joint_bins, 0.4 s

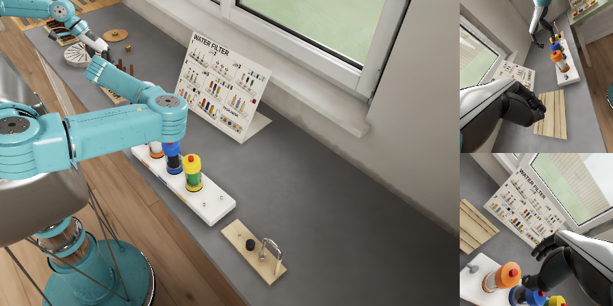R joints 80 10 -92 113 38 -105 99, 415 3 238, 3 -9 -99, 100 -5 4, 43, tips 15 18 124, 24 76 125, 6 76 125. L joints 77 82 -83 115 101 -49 -30, 405 317 248, -1 0 -100, -58 82 1, 0, tips 15 -43 123, 24 -50 125, 6 -51 124. Torso joints 383. Base. Camera 70 -820 948, 44 53 -73, 77 -64 0

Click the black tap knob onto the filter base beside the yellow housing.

130 188 128 169 127 146 116 116 128 128 128 128 128 128 128 128 128 128 128 128 128 128 128 128 0 128 128 128 128 128 128 128 128 128 127 128 128 128
